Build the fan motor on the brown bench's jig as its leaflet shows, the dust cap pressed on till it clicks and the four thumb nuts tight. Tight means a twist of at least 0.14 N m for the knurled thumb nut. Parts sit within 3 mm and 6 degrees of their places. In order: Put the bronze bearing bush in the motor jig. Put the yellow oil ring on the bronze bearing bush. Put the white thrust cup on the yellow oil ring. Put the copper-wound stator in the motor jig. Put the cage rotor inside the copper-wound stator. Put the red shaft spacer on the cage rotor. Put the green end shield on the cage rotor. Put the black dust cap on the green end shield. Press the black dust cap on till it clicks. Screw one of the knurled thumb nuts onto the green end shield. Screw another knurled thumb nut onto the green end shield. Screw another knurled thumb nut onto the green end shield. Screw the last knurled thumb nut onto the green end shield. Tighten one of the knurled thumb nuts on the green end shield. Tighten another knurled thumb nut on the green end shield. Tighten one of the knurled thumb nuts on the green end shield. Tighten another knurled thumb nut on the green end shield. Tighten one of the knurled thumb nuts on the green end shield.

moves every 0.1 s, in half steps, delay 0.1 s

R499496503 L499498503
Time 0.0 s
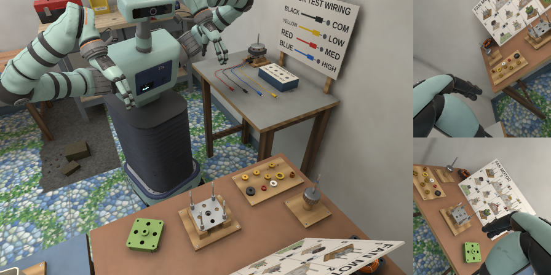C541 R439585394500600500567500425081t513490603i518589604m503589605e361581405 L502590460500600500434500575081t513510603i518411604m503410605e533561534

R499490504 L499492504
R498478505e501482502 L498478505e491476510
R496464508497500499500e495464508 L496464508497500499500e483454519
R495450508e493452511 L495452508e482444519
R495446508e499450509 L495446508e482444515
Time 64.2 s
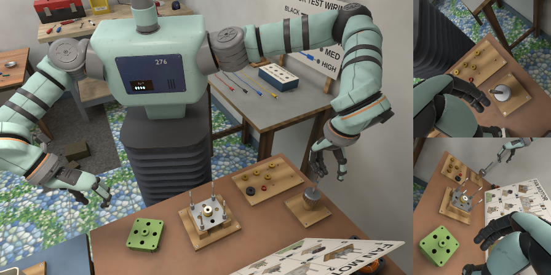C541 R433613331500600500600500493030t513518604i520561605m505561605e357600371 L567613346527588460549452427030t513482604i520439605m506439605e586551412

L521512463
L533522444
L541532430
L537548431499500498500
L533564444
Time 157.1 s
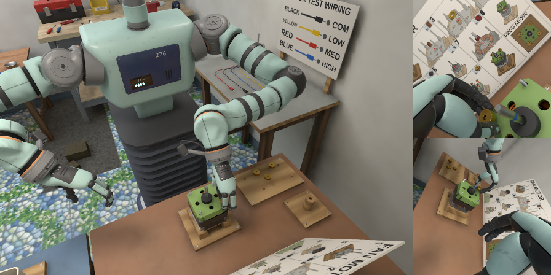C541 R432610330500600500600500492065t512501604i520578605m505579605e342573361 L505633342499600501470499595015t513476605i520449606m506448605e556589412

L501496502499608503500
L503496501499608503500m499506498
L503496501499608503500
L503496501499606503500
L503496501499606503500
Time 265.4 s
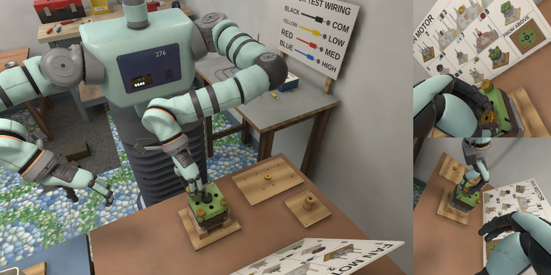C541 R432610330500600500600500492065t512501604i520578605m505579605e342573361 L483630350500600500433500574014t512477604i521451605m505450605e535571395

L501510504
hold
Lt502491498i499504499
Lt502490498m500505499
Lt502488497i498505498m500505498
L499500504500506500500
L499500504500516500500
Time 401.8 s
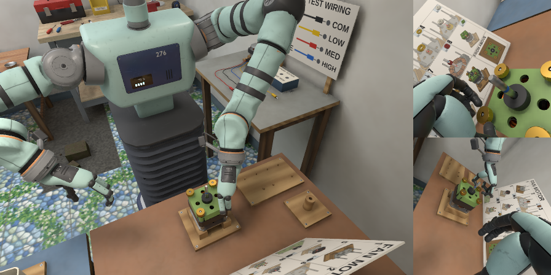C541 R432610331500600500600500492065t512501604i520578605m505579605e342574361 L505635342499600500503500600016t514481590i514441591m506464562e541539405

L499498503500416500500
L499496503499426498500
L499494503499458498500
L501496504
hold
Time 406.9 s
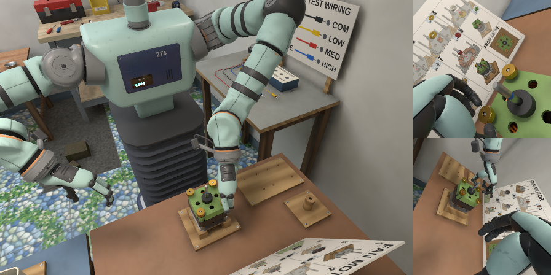C541 R432610330500600500600500492065t512501604i520578605m505579605e342573361 L505635342499600500485500599018t514482590i514439591m505464563e541539404

L501500502499446498500e449496476
L501498502500478500500
hold
hold
hold
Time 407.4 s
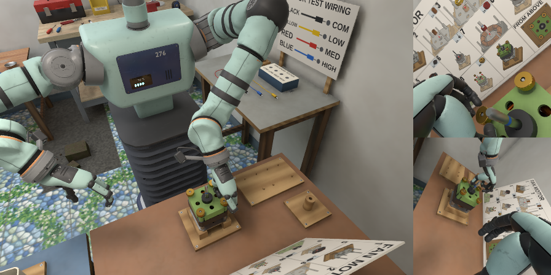C541 R432610330500600500600500492065t512501604i520578605m505579605e342574361 L505635342499600500448499586018t514482590i514439591m505464563e532539400

hold
Lt500497500i500503500
Lt500496500i500505500
hold
Lt500497500i500505500
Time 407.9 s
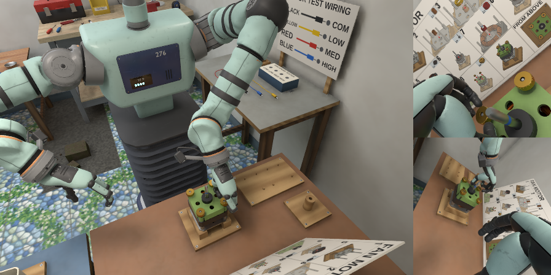C541 R432610330500600500600500492065t512501604i520578605m505579605e342574361 L505635342500600500449500586015t514480590i514442591m505464563e532539400

Li500505500
Lt500498500
Lt500498500
Lt500500499
Lt501492496i502509495m500500498
Lt502484492i503516490m500500497
Lt503480490i505519487
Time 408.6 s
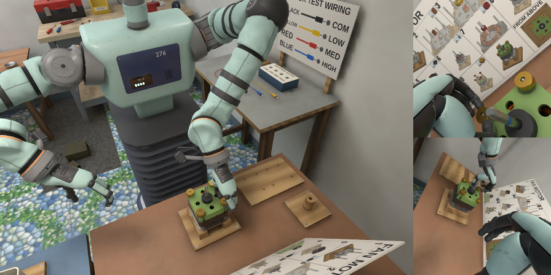C541 R432610330500600500600500492065t512501604i520578605m505579605e342574361 L505635342500600500449500586009t514477590i515447592m505464562e532539400

L497498503t502481491i503519488m500500497
L496500501497510499500t502480490i503521487m500500497
L497500503497542499500
L499502503500572500500m500500497
L498502501503584501500i505521485e554510527
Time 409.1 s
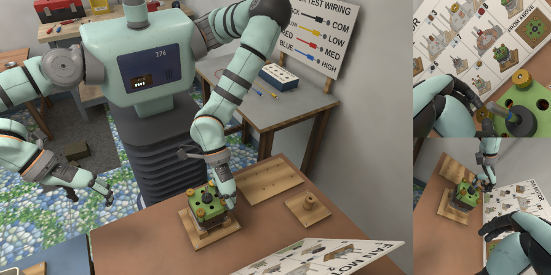C541 R432610331500600500600500492065t512501604i520578605m505579605e342573361 L505635342500600499461501592008t515475590i515447592m505464558e535539401

L498502501500586500500
L496502501500586500500m500500498
L497502503500586500500
L499502503500586500500
L501502502500576500500t497481490i505521485m500499498e449486476
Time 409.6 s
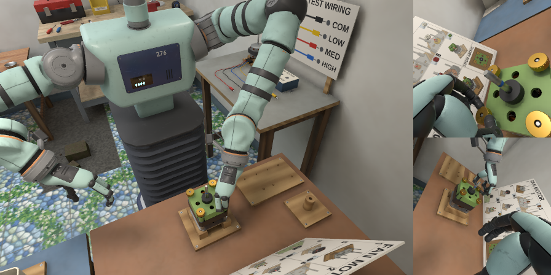C541 R432610331500600500600500492065t512501604i520578605m505579605e342574361 L504635342500600500539500592007t519475590i515447592m505464554e542538406

L503500503500544500500
Lt495484491i504519487
hold
hold
Lt498491495i503514492
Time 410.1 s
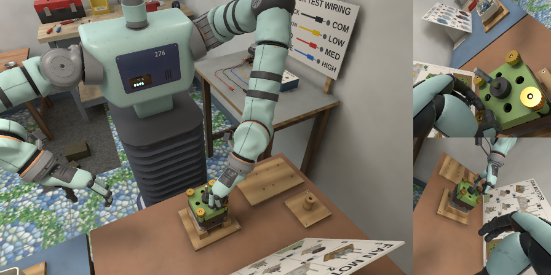C541 R432610330500600500600500492065t512501604i520578605m505579605e342574361 L503635342500600500569500573000t522469589i515450591m505463553e536536403

Lt499502501i501504497
Lt500508504i500499499
Lt500509504i500498499
Lt500510505i500497500
Lt499510504i500497500
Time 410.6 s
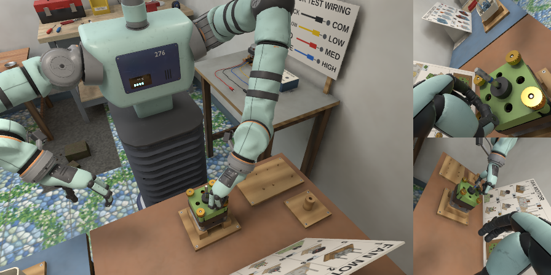C541 R432610330500600500600500492065t512501604i520578605m505579605e343574361 L503635342500600500569500573000t523463585i515450591m505463553e536535403

Lt497515506i499492500m500501502
Lt492520506i498491500m500500505
Lt493521505m500500505
Lt491510501i499497500m500500505
L501496502500490500500t496500500m500500505
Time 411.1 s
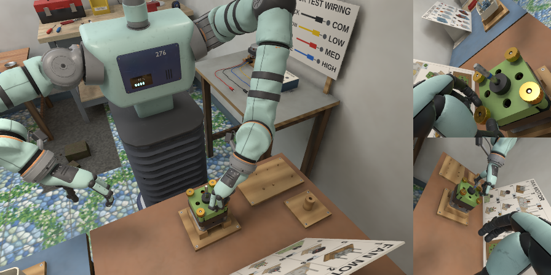C541 R432610330500600500600500492065t512501604i520578605m505579605e343574361 L504636342500600500569500573015t519479590i514441591m505463556e536536403

L497496503498458501500t498496500i500501500
L497496503498428501500t500496500m500500503
L502496506500416500500e548534515
L502496506500416500500
L501498502498416501500
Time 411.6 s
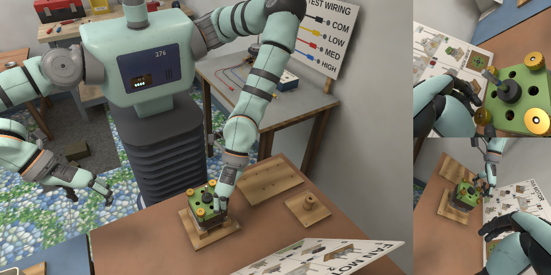C541 R432610331500600500600500492065t512501604i520578605m505579605e342574361 L504636342500600500529500596018t514482591i514440591m505463562e544540406

L500498500497416499500e460504472
L499496503499416498500
L497496503499426498500
L499498503499458498500
hold
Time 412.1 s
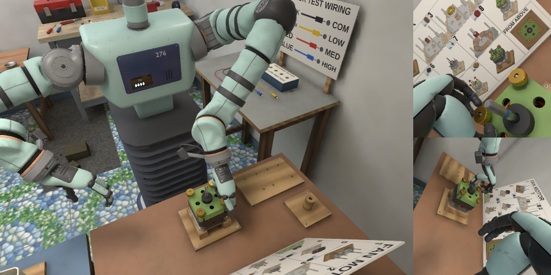C541 R432610330500600500600500492065t512501604i520578605m505579605e342573361 L504636342500600500454500589018t514482591i514440591m505463562e535541400

hold
hold
L501496504t500498499i500504500
L501496504t501497499i501505500
Lt501497500
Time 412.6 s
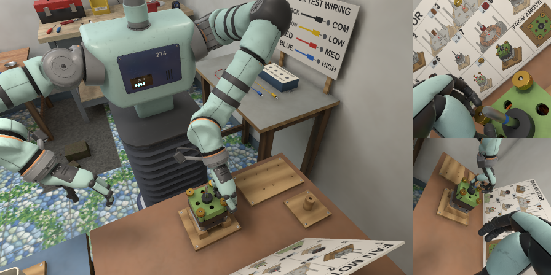C541 R432610331500600500600500492065t512501604i520578605m505579605e342574361 L505636342500600500449500586018t514482591i514440591m505463562e533541400

Lt501497500i501505500
Lt500497500i500505500
Lt500497500i499500500
Lt500497500i500499500
L501496504t500501500i500501500
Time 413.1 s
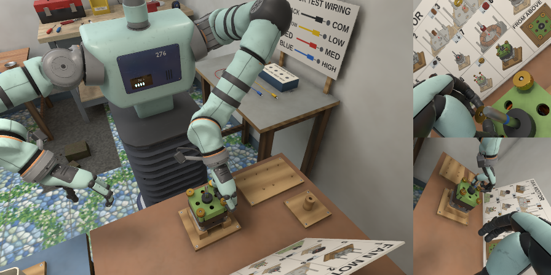C541 R432610330500600500600500492065t512501604i520578605m505579605e342574361 L505636342500600500449500586010t515477590i515446592m505463562e534541400

L501496504498502501500t500496498i501508497m500500499
L501498502500520500500t500493496i502512495m500500497
L501498502500538500500t500491497
L501496504500530500500t500492497m500500497
Lt500490496i502512494m500500497
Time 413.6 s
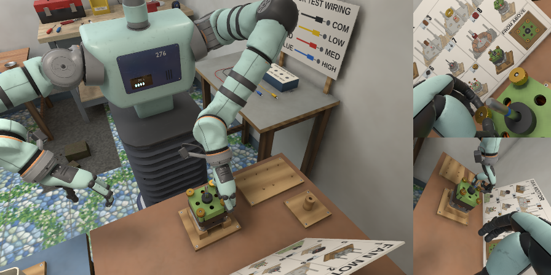C541 R432610330500600500600500492065t512501604i520578605m505579605e342574361 L505636342500600500465501594008t515476590i515447592m505463559e538541401

Li502511494
Lt500492497i502510495m500500497
L501498504498504501500
L501498502498522501500t500490495i503512493m500500498
L501498502501538502500t499492497i502510495m500500498e524504513
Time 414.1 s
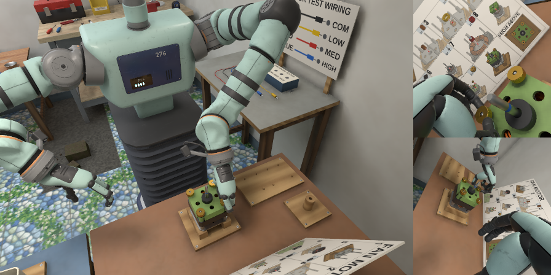C541 R432610330500600500600500492065t512501604i520578605m505579605e342573361 L505635342500600499468501595008t516475590i515447592m505463556e539542402

L501498504501528502500t499491496i502511494m500500498
L501496504500510500500t498489495i501513493m500499498
Lt499487493i503515491
Lt499485492i503517490
L503498503498504501500t500482490i504519488
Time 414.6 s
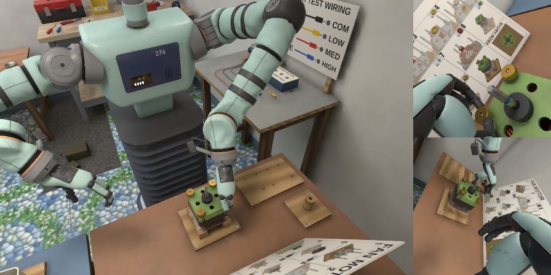C541 R432610330500600500600500492065t512501604i520578605m505579605e342573361 L505635342500600500486500599008t516475590i515447592m505462553e542542404

L503498503500522500500t500481489i504520487
L501498504500538500500t500479488i504521486
L501498504500528500500
L501498504500512500500
hold
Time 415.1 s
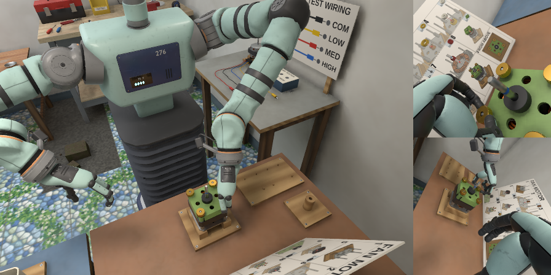C541 R432610330500600500600500492065t512501604i520578605m505579605e342573361 L505635342500600500505500600008t519475590i515447592m505462553e545542406

hold
L499498503500522500500
L501498502500542500500
L501498502498530501500
Lt495480488i505522485
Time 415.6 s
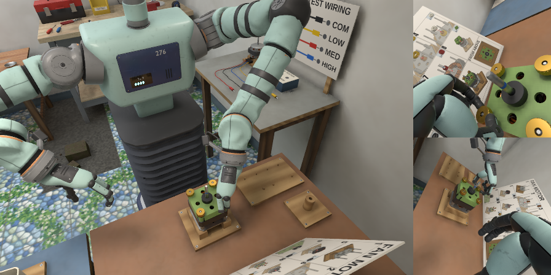C541 R432610330500600500600500492065t512501604i520578605m505579605e342573361 L505635342500600500523500597007t521474590i515447592m505462553e546541407

hold
hold
L501500504500524500500
L501500502500542500500
L501500502500530500500
Lt494481488i505521484
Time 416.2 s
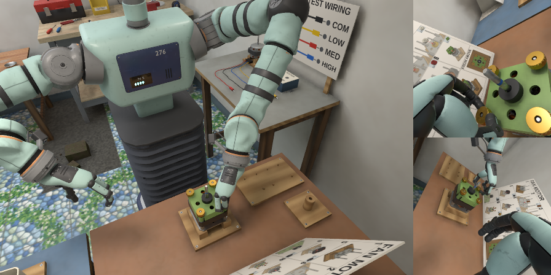C541 R432610331500600500600500492065t512501604i520578605m505579605e342573361 L504635342500600500540500592006t521474590i515448592m505462553e544539406

L505498502
hold
Lt497485492i504517489
Lt497495498i501507497
Lt500501500i500499500
Lt500502500
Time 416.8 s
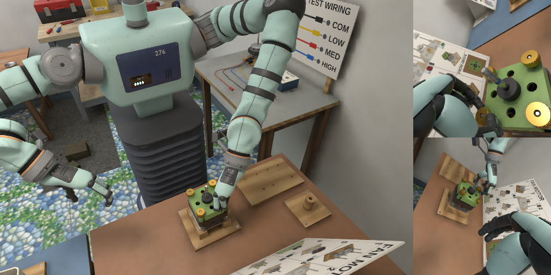C541 R432610330500600500600500492065t512501604i520578605m505579605e342573361 L504635342500600500544500590006t521474590i515448592m505462553e542538406

Lt500503500i500498500
Lt499503500i500498500
Lt497506500i499494499m500500501
Lt495507501i499492499m500501505
Lt494504500i499494499m500502506
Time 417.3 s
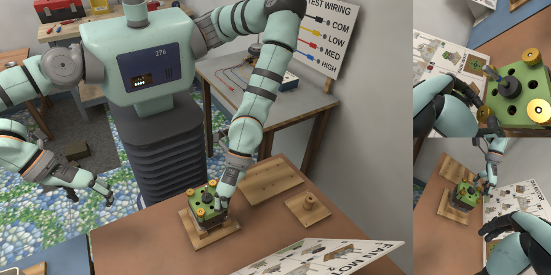C541 R432610330500600500600500492065t512501604i520578605m505579605e342573361 L505635342500600500544500590012t521478590i514444592m505462553e543538406

Li500498500m500501506
L499494503m500500505
L499476504t498500500i500501500
L499454504500498500500
L492436507500490500500m500500501
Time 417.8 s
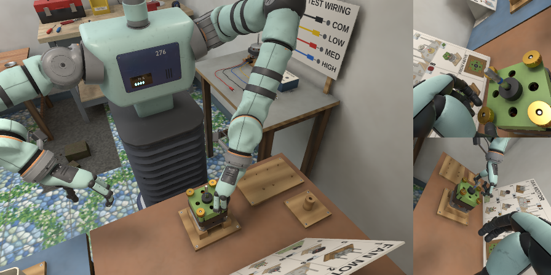C541 R432610330500600500600500492065t512501604i520578605m505579605e342573361 L505633342500600500544500590018t515482591i514439592m505464561e542536406

L481430511500476500500e464440519
L466452517500456500500
L454480519500442500500e490500495
L452492520500436500500
L450498520500434500500
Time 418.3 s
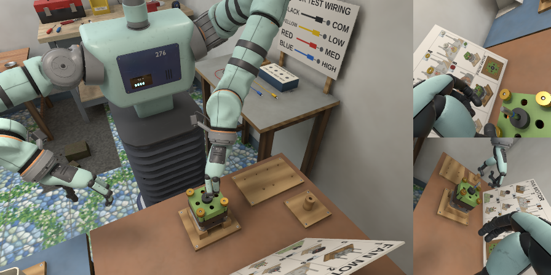C541 R432610331500600500600500492065t512501604i520578605m505579605e342574361 L498621345500600500514500599018t514482591i514439592m505464562e536526410

L448498521500434500500
L450502520499436498500e395484474
L460518519499448498500
L473536514500462500500
L488548509500480500500
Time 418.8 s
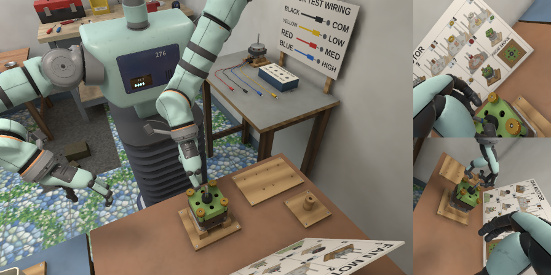C541 R432610331500600500600500492065t512501604i520578605m505579605e342574361 L485623349500600499456501590018t514482591i514439592m505464562e514523403

L499550504
L503542503
L501528502
L499514504
hold
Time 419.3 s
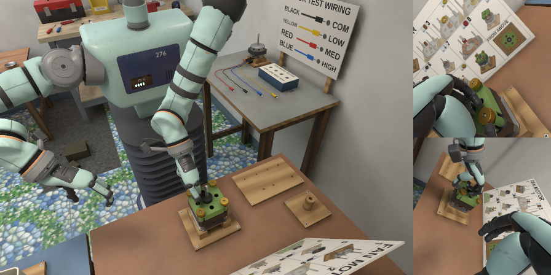C541 R432610330500600500600500492065t512501604i520578605m505579605e343574361 L483635350500600500448500586018t514482591i514439592m505464562e508532397

hold
hold
hold
hold
Lt501495500i501505500
hold
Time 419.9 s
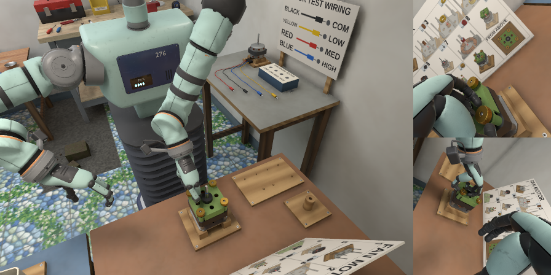C541 R432610330500600500600500492065t512501604i520578605m505579605e342574361 L483635350500600500449500586018t514482591i514440592m505464562e508532397

Li500505500
Li500505500
Lt500499500i501505500
Lt500498500i500501500
Lt500497500
Lt500497498i501505497
Lt501489495i503514493m500500498
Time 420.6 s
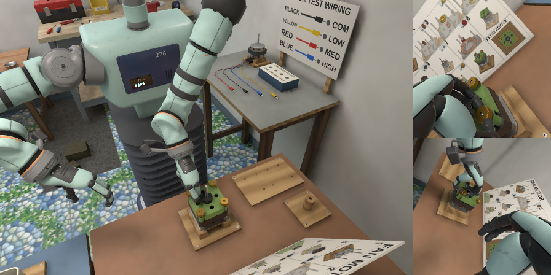C541 R432610330500600500600500492065t512501604i520578605m505579605e342574361 L483635350500600500449500586009t515476591i514445592m505464562e508532397

Lt501482490i504520488m500500497
Lt502481489i504520487
Lt502480489i503521487m500500497
L501496504501514502500m500500497
L503498503501540502500
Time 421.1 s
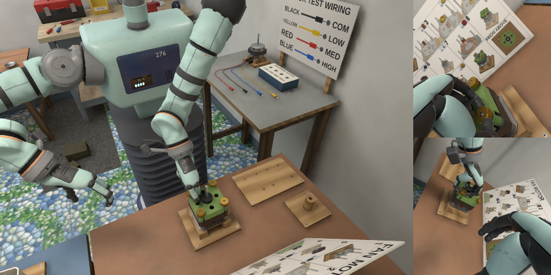C541 R432610330500600500600500492065t512501604i520578605m505579605e342574361 L483635350500600500450500587008t514475591i515447592m505463558e508532397

L503498503500558500500t503479488i505521486m500500497e555506506
L503498503498566501500
L503498503498566501500
L503498503500566500500t502479487m500500498e553510511
L501498502500566500500
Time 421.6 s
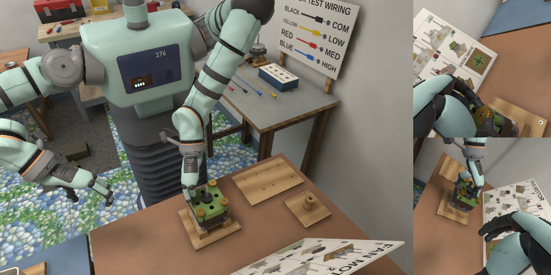C541 R432610330500600500600500492065t512501604i520578605m505579605e342574361 L483635350499600500504500600008t516475591i515447592m505463555e523534399

L501498502500564500500
L503498503500550500500m500499499
L503498503500524500500
hold
hold
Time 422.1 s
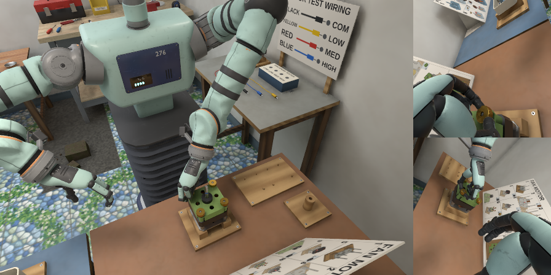C541 R432610330500600500600500492065t512501604i520578605m505579605e342573361 L483635350500600501544500590008t516475591i515447592m505463553e531535401

hold
L501498502498526501500
L499498503498552501500
L499498504500560500500
L499498504500556500500
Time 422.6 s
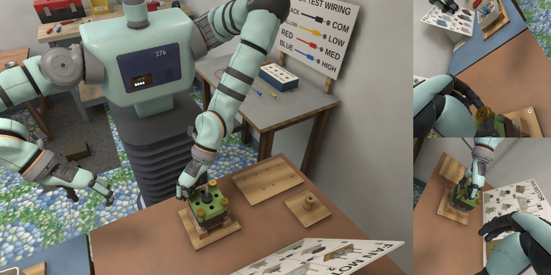C541 R432610330500600500600500492065t512501604i520578605m505579605e342573361 L483635350500600500565500576008t516475591i515447592m505462553e532535401

L499498504500536500500
hold
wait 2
Lt500489495i502512494
Lt500501500i500501500
Li500499500
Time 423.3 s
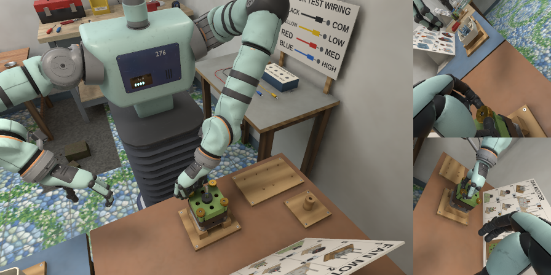C541 R432610330500600500600500492065t512501604i520578605m505579605e342573361 L483635350500600500580500560008t516475591i515447592m505462553e532536401

Lt500502500i500498500
Lt500502500i500498500
Lt500503500i500498499
Lt499505500i499494499m500501503
Lm500501506
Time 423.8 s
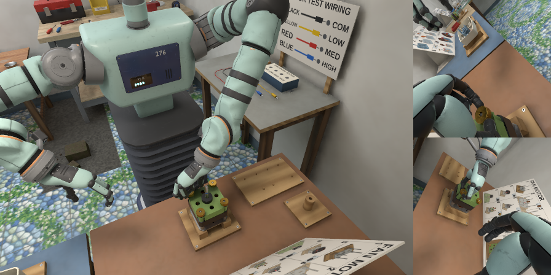C541 R432610331500600500600500492065t512501604i520578605m505579605e342573361 L482635350500600500580500560012t516478591i514444592m505462553e532536401

Lt498502500i499497500m500501507
hold
L501498502500478500500i500501500m500500504
L501498502500440500500
L501496504498414501500e494496500
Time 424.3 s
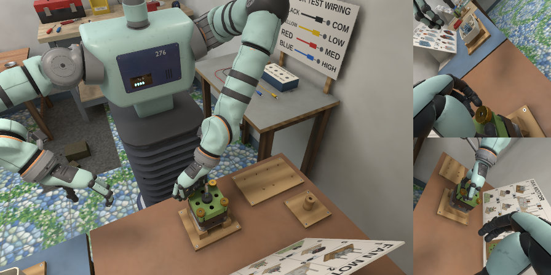C541 R432610330500600500600500492065t512501604i520578605m505579605e342573361 L483636350500600501575500566017t514481591i514440592m505464560e532536401

L503496503498404501500
L501496504500404500500
L499496504499404498500e431490480
L499498504499404498500
L499498504499404498500e400488483
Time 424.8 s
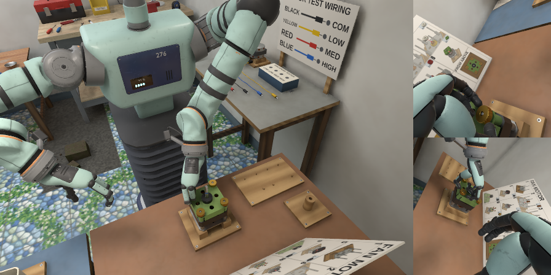C541 R432610330500600500600500492065t512501604i520578605m505579605e342574361 L483635350499600500498500600017t514481591i514440592m505464562e524534399

L499496504499426498500
L499496504499466498500
hold
hold
hold
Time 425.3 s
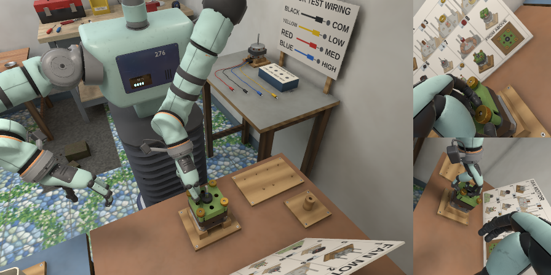C541 R432610331500600500600500492065t512501604i520578605m505579605e343574361 L483635350499600500449500586017t514481591i514440592m505464562e509532397

hold
Lt500497500i500503500
Lt501495500i501505500
Li501505500
Li501505500
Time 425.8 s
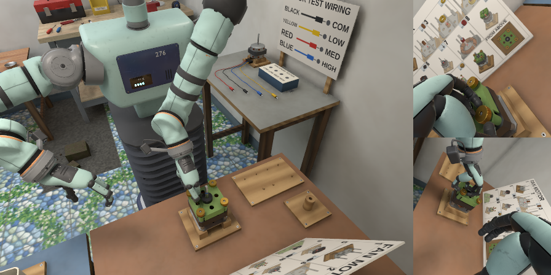C541 R432610330500600500600500492065t512501604i520578605m505579605e342574361 L483635350500600500449500586014t514479591i514443592m505464562e508532397

Li500501500
Lt500498499
Li500505498
Lt500491495i502513493m500500498
Lt501483491i504519488m500500497
Lt502482490i505520487
Li504520488m500500497
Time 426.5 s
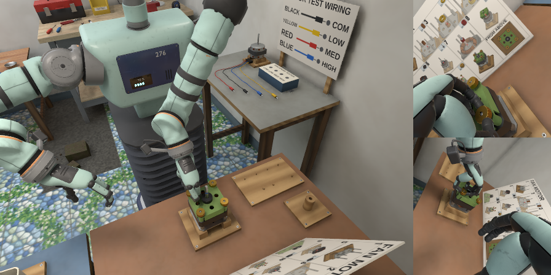C541 R432610330500600500600500492065t512501604i520578605m505579605e342574361 L483635350500600500449500586008t515475590i515446591m505464559e508532397

L501496504500498500500t501486493i503516491m500500497
L501496504500502500500t500491496i502513494
L501496502500526500500i501512494m500500497
L501498502500550500500t500490495i501513493
L503498503498560501500t500487494i503515492m500500498
L501498504498562501500t500489495i503513493m500500498
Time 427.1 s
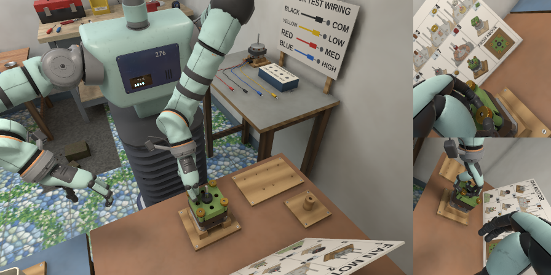C541 R432610330500600500600500492065t512501604i520578605m505579605e342574361 L483635350500600500466500594008t516475591i515447592m505464555e514533397

L501498502500562500500t499487494i503515492m500499498e555510510
L501498502500562500500t499485492i503517490
L501496502500562500500t498483491i502518488m500499499
L501496502500562500500t499481489i504520486
L501498502501562502500t499480489i505521486
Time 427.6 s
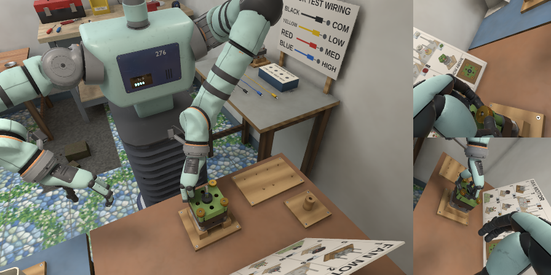C541 R432610330500600500600500492065t512501604i520578605m505579605e342573361 L483635350500600500524500597008t518475591i515447592m505463553e529535400

L501498502501562502500t498480489
L501496502498560501500
L504494501498556501500
L504494501500536500500
hold
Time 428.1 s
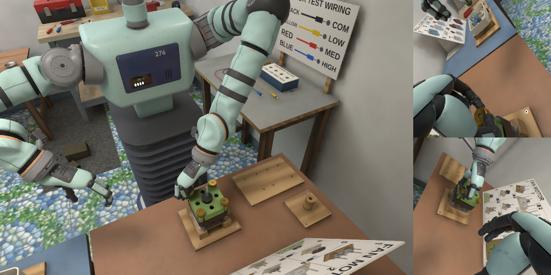C541 R432610330500600500600500492065t512501604i520578605m505579605e342573361 L482636350500600500573500569004t519472590i515450591m505462553e532536401

hold
hold
Lt498492496i502510494
Lt500501500i500501500
Li500499500
Lt500502500i500499500
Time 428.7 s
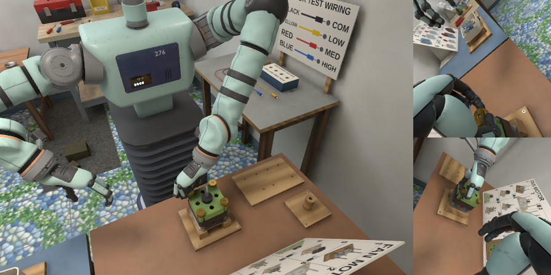C541 R432610331500600500600500492065t512501604i520578605m505579605e343574361 L482636351500600500576500564005t520473590i515449592m505462553e532536401

Lt499502500i500499499
Lt498502499i500499499
Lt496507501i499493499m500501504
Lt495509501i499493499m500501506
Lt494508501i499493499m500501507
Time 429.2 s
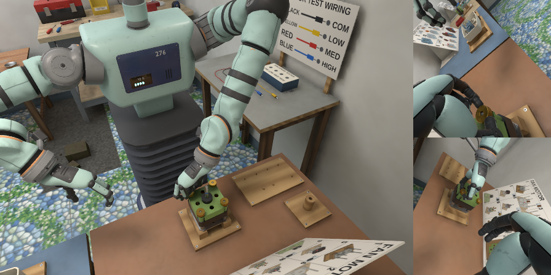C541 R432610330500600500600500492065t512501604i520578605m505579605e343573361 L483635350500600500576500565013t518478590i514443591m505463555e532536401

Lt497502500i500498500m500500505
L499496504500478500500t499498499m500500504
L499496504500442500500i500502501
L501498504498418501500e495500498
L501498504498408501500i500501500
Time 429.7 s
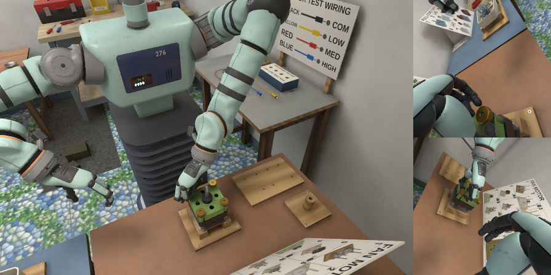C541 R432610330500600500600500492065t512501604i520578605m505579605e342573361 L483635350500600501561500579018t514482590i514439591m505464562e532536401

L501496502500406500500
L501498504499408498500e433492480
L499498504499408498500
L499496504499408498500e407490483
L499498504499428498500
